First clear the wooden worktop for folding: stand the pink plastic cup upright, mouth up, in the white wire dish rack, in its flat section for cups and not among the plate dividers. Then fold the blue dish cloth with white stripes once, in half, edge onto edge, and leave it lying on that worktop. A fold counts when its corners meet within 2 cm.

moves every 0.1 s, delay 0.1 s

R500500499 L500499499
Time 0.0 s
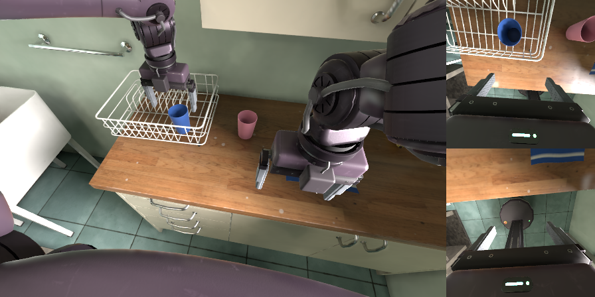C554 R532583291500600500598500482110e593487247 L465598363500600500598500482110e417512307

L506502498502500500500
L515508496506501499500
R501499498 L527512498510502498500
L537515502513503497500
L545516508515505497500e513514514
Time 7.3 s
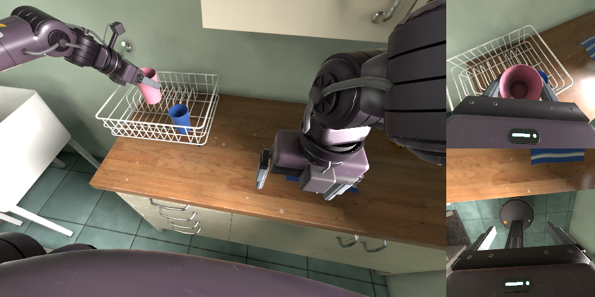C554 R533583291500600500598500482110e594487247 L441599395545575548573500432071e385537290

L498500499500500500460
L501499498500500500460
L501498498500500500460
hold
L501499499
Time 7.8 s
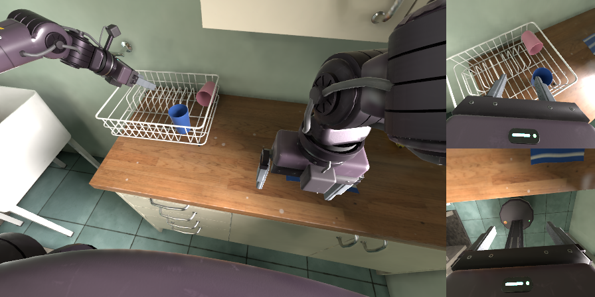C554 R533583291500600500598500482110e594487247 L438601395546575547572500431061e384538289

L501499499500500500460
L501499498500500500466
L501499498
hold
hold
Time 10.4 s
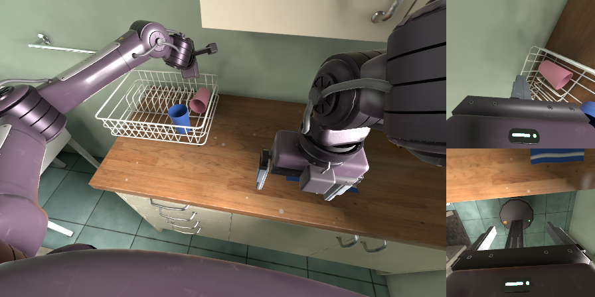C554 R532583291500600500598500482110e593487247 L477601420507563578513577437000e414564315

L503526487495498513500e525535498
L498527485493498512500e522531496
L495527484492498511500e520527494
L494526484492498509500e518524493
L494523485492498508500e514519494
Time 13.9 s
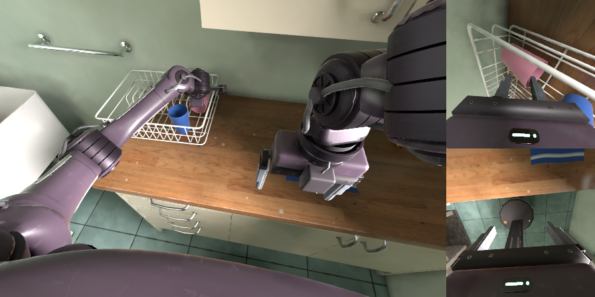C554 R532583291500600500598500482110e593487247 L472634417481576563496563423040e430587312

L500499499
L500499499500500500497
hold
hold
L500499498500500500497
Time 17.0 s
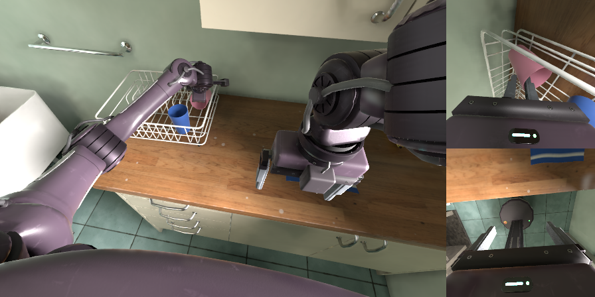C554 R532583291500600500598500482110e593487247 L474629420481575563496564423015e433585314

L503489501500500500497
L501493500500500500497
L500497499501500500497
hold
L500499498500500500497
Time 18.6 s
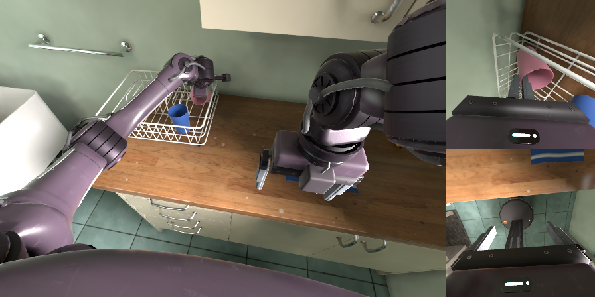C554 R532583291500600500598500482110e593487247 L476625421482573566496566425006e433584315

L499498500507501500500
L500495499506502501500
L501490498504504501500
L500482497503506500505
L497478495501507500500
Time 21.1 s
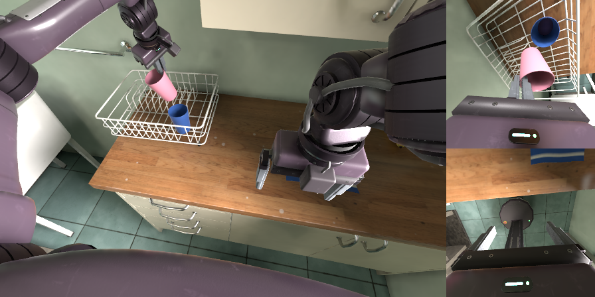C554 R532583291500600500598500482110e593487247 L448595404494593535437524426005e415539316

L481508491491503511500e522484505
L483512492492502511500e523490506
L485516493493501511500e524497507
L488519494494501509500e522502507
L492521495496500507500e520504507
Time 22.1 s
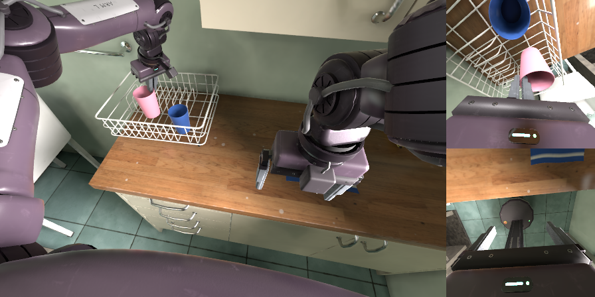C554 R532583291500600500598500482110e593487247 L437611400471594518432493427005e430532320

hold
hold
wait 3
L501507498
L502515498
L503524498501500499500
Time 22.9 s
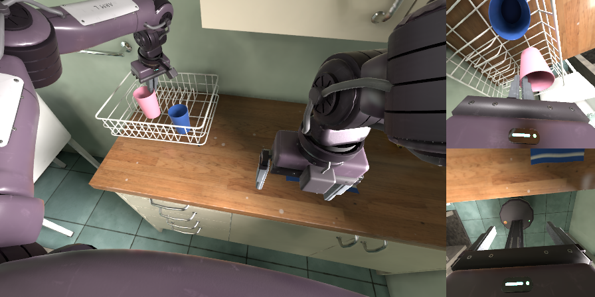C554 R532583291500600500598500482110e593487247 L437612400471594518432493427005e430533320

L503529499
L502526498
L502518498
L501512498501500499500
L501510497500500499519
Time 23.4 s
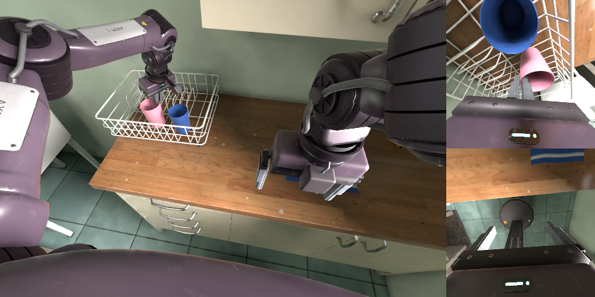C554 R532583291500600500598500482110e593487247 L438626399472594518432494427005e430540321

L500506497500500500500
hold
L500499498
hold
hold
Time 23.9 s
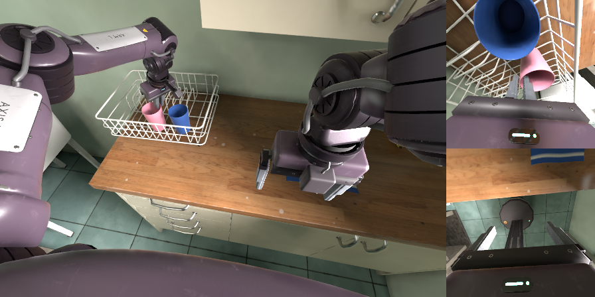C554 R532583291500600500598500482110e593487247 L438629399473594518432495427017e429541321

hold
hold
L502489498
R500499498500500500460 L503478497
R501499498500500500460 L504466496
R501500499500501500460 L505459493e502478496
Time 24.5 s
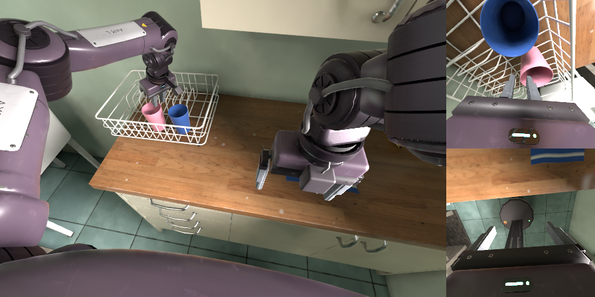C554 R532583291500600500598500482110e593487247 L439624399473594519432495427024e429539321

R504503500501504500500 L508459486499500498500e500472494
R509507502501507500460e507507508 L511466478497500497500e496475492
R516512505501512500460e516515515 L515483469495499495500e492482492
R522516508501516500460e521521519 L519501462493498492500e490487492
R526518510501518499462e523525518 L523510460492496491500e489493495
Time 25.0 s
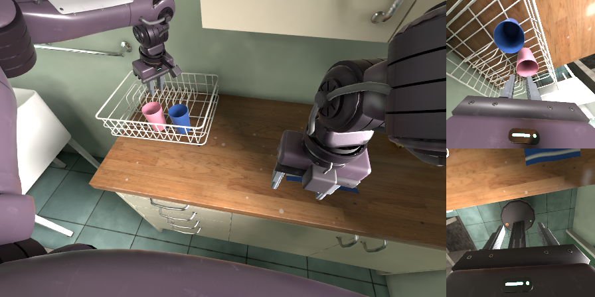C554 R536587293500600501596500471065e597490250 L444607390477596515432495427024e425526317

R528519510502518499500e520523513 L527512460492495491500e491499496
R529520510502518499500e518520508 L531513461493494491500e495499498
R530520509502518499500e519523508 L534513462493493490503e496502500
R531521509502518498500e517522506 L537513464493492490500e497509502
R532522510502518498500 L541514467493491490500e499513504
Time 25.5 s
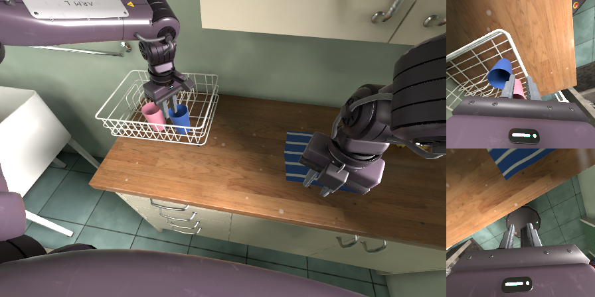C554 R551598298502600503580500440027e609503256 L459614369494600500439496421024e418523313

R533521511502518498500 L544514470494491490500
R534521512502518498500 L546513471495490490500
R533521511502517498500 L547512473495490490500
R533520510502517497500 L548511476496491490500
R533519510502517497500 L550511478497491491500e513516509
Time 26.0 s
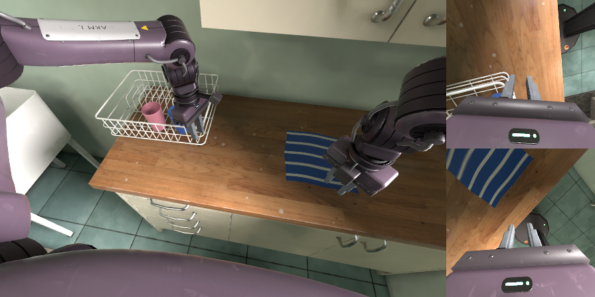C554 R570610305506600504555500417027e616513255 L484621353513599490454497411024e418531316

R532519510502517497500e509519503 L551511480497491492500e516514509
R531519510501516497500e508519505 L551510482498492492500e518515510
R531519510501516498500e505514505 L551509484498492492500e520517509
R530518509501516498500e504513504 L551509485499493493500e524517509
R529517508501516497500e505517505 L550509485499494494500e527516508
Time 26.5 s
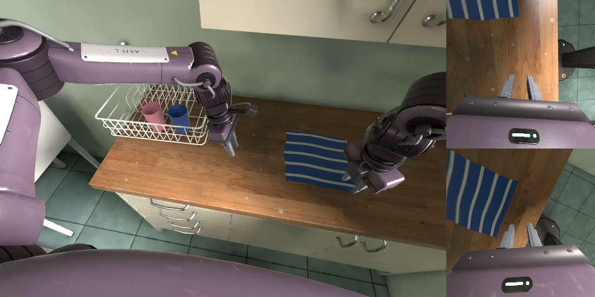C554 R588621311512599503526500403027e620522256 L512627343529595488469498405027e426540321

R529516508501516497500e503516507 L550508486499494494500e530516506
R528516509501516498500 L551508487500495494500e533517505
R527517509500517498500 L551510488500496495500e537515504
R526517508500517497500e500516511 L549510488500498495500
R523517507500516497500 L544511489500499496500
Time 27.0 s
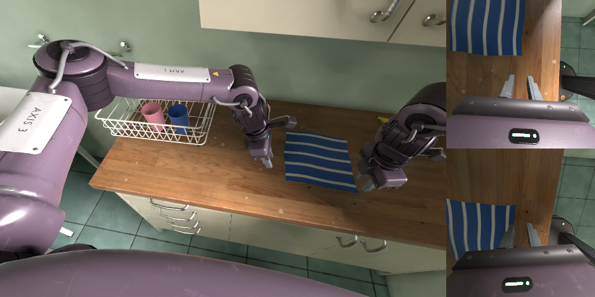C554 R604631316516599499494500400027e622529258 L541633336540591490478499402027e443548324

R520516505500514498500 L538512490500500497500
R513515504500510499500 L527513492
R507514501500506499500e499511507 L515512495
R502507500501503499500 L506507497501501499500
hold
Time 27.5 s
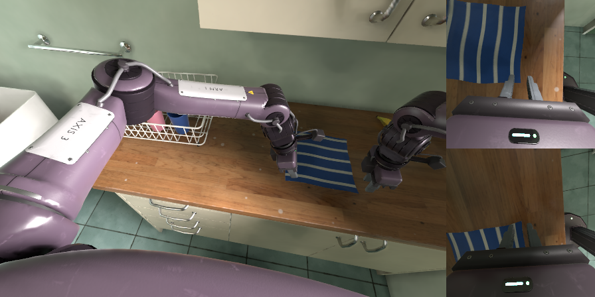C554 R614641319518598494472499404027e621536263 L559640331543589490479499402027e458555323

L498499499500500499500
hold
hold
hold
L498499499
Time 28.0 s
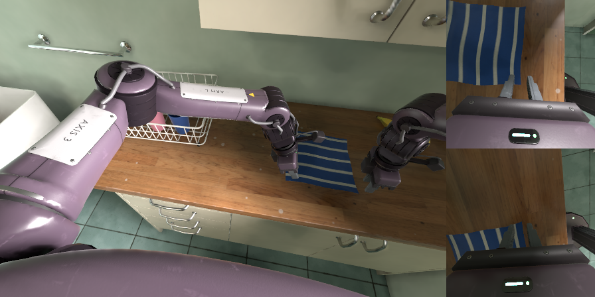C554 R614641319519598495471500404027e622536262 L560640331544589490478500402027e459555323

R498498498 L497499500
hold
hold
hold
R498510501e497509509 L499510500500499500500
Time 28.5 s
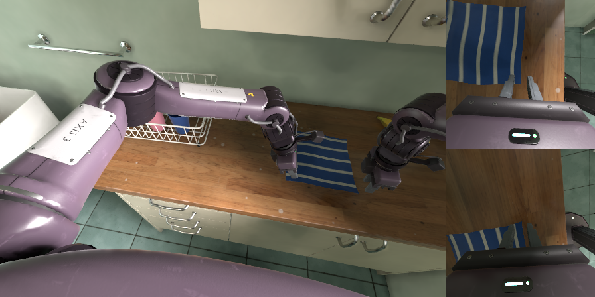C554 R614641319519598495471500404027e622536262 L559640331544589490478500402027e458555323

R498520503e497516511 L500520500
R498524503499499500500e497520511 L500525501
R498523502e498520508 L499524501
R498519500e498514506 L498519500500499500500
R499513499501500500490e497508506 L499512499501499500489
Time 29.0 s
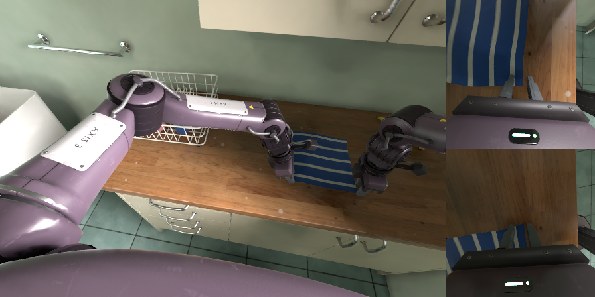C554 R613652321519598493472499404027e621544265 L559652332544589490479500402027e460561321

R499505501e498505504 L499505500501500500500
R500501502500500500483 L499502502500500500482
R501502504 L500502504
R501502504499500500494 L499502505500500501473
R501502503 L499502503
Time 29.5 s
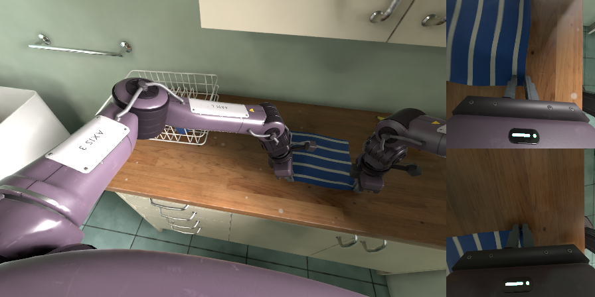C554 R614654323519598494472500404003e621546268 L560654334545589491480501402010e462563322

L499502502
R500502499
hold
hold
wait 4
R500494495500499500500 L497494496499500500500
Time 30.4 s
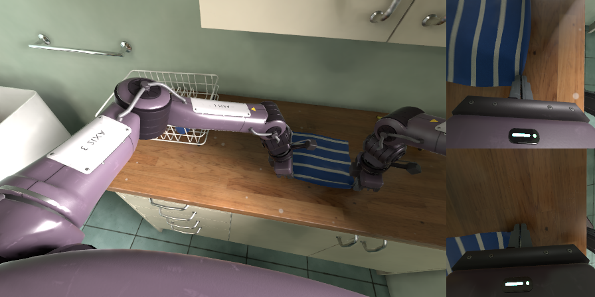C554 R614654324518598494472499404003e620546269 L561653335544589491479500402002e463562321

R499486491499498500500 L496486491499499500500
R497477484498497500500 L496477483498499500500
R494471477498496500500 L494472476498499501500e491486503
R494471472498496500500 L493472470498498501500e492486503
R494474469498496500500 L494474467498498500500e490489502
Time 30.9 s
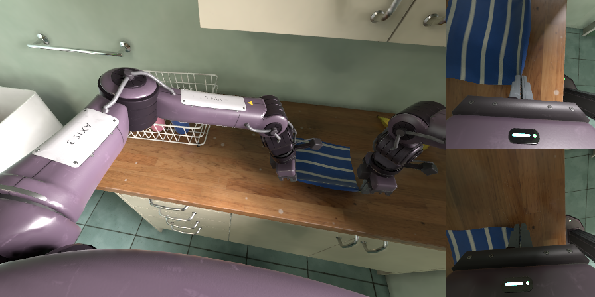C554 R612644316518598493477497403003e623543261 L559644326544589490481498402002e458558322

R494478467497496500500 L493478465497499500500
R494481466497496500500 L493481464497499501500
R494484466497496500500 L493484464498499501500
R494486467497496501500e505496477 L493487465498499500500
R494490472498497501500e501490484 L494491471498499500500
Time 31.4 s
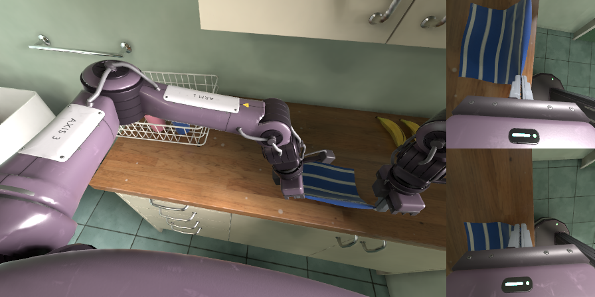C554 R610634298519598490485493401003e629541246 L556634307544589487484494401002e453555324

R495494480499498500500e500492490 L495494479498499500500e501498500
R497497489 L497497489
R498499497499499500500 L498499497
hold
hold
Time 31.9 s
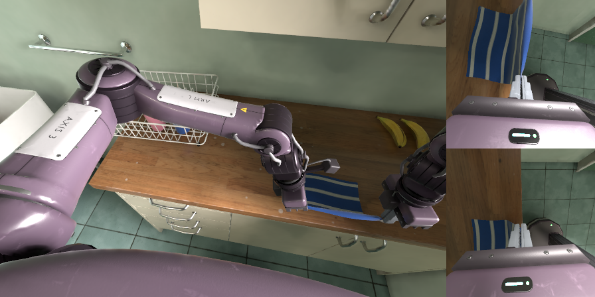C554 R608632291518598489488491401003e629538240 L554631300544589486486491401002e452554324

R499499498
hold
hold
hold
hold
hold
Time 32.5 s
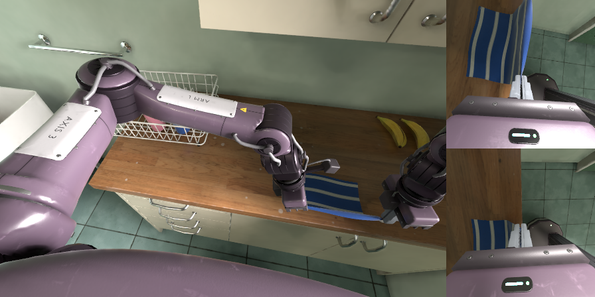C554 R608632291518598489488491401003e629538240 L554631300544589486486491401002e452554324

hold
hold
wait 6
R500499505497498500500 L500499505497500501500
R502499512494496500500 L501499512494499501500
R504500518492495499500 L502501519492499500500
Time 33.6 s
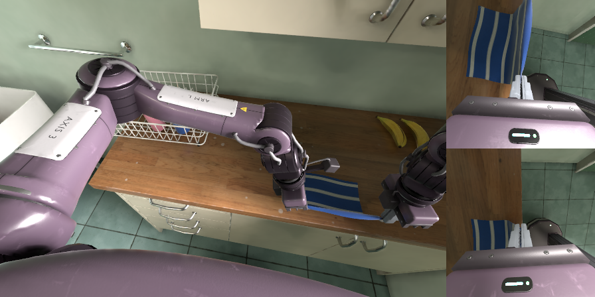C554 R608632292518598488490489401003e629537242 L554631301543589484486490402002e452554324

R504501521491494499500 L503503523491499500500
R504504523491493499500 L503505525491499501500
R504507524491493499500 L504507525491498501500
R504510524492494499500 L504509525491498501500
R504511523493494499500 L503512524492499500500
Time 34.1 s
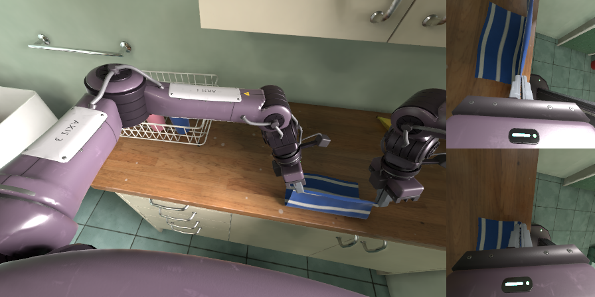C554 R611634304522594473501472404003e621533263 L557633314543586471488473404002e455557323

R504513522494495499500 L503514523494499500500
R504515520494495498500 L503515522495499500500
R504516518495496498500 L502515520495499500500
R503516517497497498500 L501516519496499500500
R502515515498497498500 L502516516498499500500
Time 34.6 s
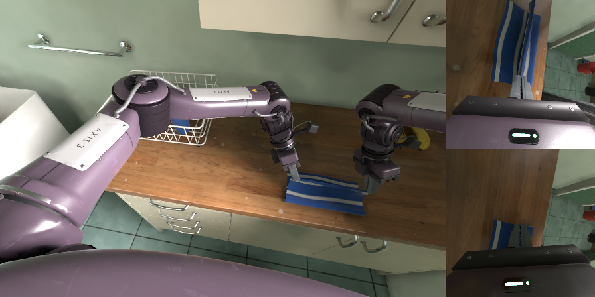C554 R614642316527589464509460409003e608538282 L559642327543581460490461409002e465561320

R502514513 L501515513499499500500
R502511509499499499500 L500512510
R501509506 L500509507
R501507505500499499500 L499507505499500500500
R500506503500499499513 L498506504499500500514
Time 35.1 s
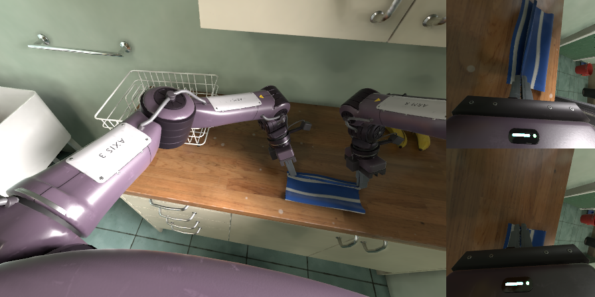C554 R615650323529588462511457410003e600545289 L561649334543580459491458410002e475564316

R500503501
hold
hold
hold
hold
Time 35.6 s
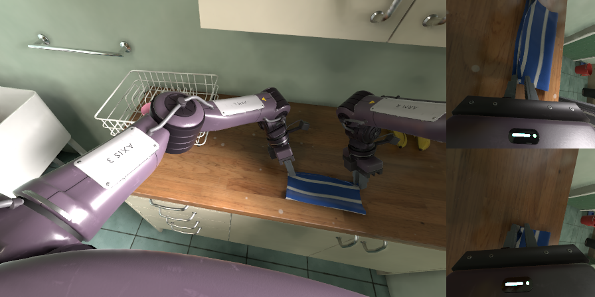C554 R616652325530587462511457410016e598547291 L561651336543580458491457410016e478565315

hold
hold
L497499496
hold
R498498498
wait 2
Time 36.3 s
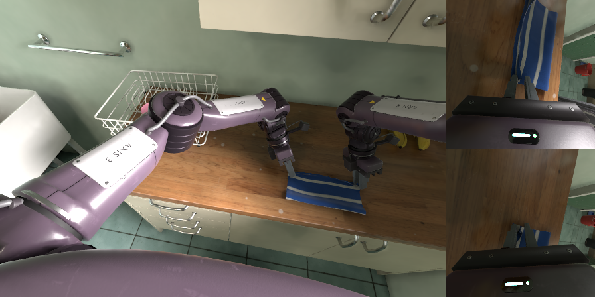C554 R616652325530587462511457410016e598547291 L561651335543580458491457410016e477565315

R500500501504500501500 L498499500504500499500
R501500504508500501500 L498499503508500499500
R501499505509500501500 L498499505509500499500
R501499505509500501500 L499499505509500499500
R501499505510500501500e510493491 L499500505510500499500
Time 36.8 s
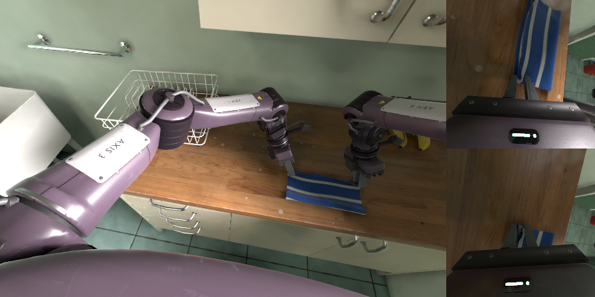C554 R616652326529591470512466407016e603545287 L561651337544583465490466406016e473565317

R501499505510500501500 L499500505510500499500
R501499505509500501500 L499499505509500499500
R501498506509500501500 L499497505509500499500e494495502
R502488507507500501500 L499488507507500499500e496489503
R503475506504500501500 L498476507504500499500
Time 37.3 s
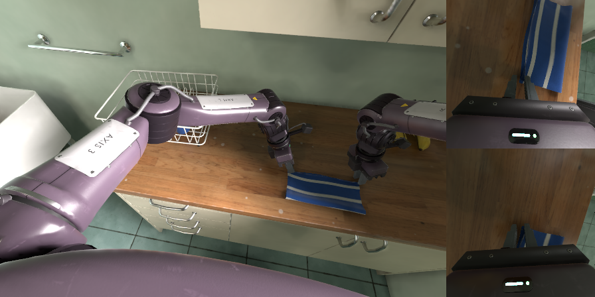C554 R618652330527595487512483402016e610541280 L561651341546587481490484402016e467563319

R503463498 L494464500
R502457488500500500540 L491457490500500500540
R501459483500500499540 L490459486500500500540
R502466483500500499540 L490466485500500500540
R502476487500500500540 L492476488500500500540
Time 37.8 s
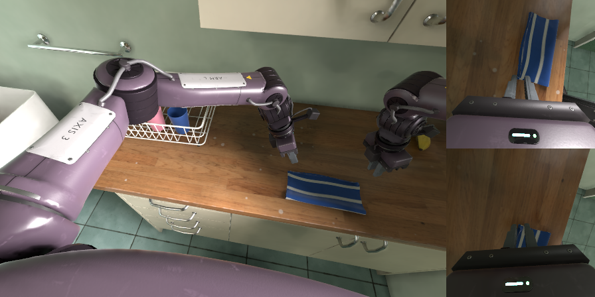C554 R619633328527596491512487402016e616531270 L559633340546587484490487401018e458553323

R501485491499501500540 L495485492499500500527
R500492495499501500540 L497492496499500500500
R499497498500500500540
R499499499500500500540
R499499498500500500533
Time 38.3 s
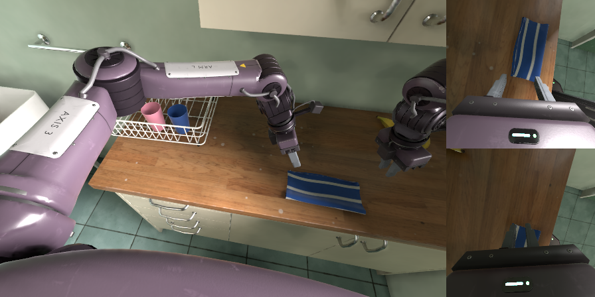C554 R620626324526596490512487402027e618529265 L556625336546587484490487401060e454550323

hold
hold
hold
hold
hold
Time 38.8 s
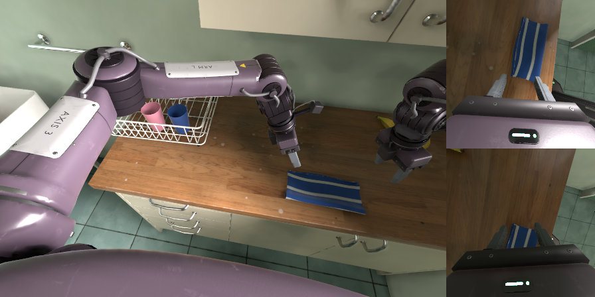C554 R620626324526596490512487402060e618529265 L556625336546587484490487401060e454550323

hold
hold
L499499499
hold
hold
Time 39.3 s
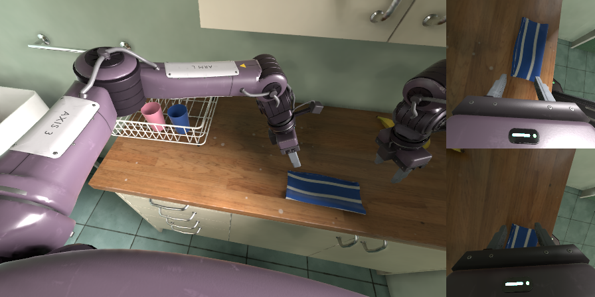C554 R620626324526596490512487402060e618529265 L556625336546587484490487401060e454550323

L499500499
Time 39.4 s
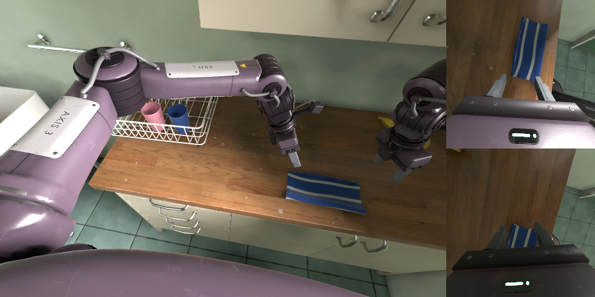C554 R620626324526596490512487402060e618529265 L556625336546587484490487401060e454550323

done
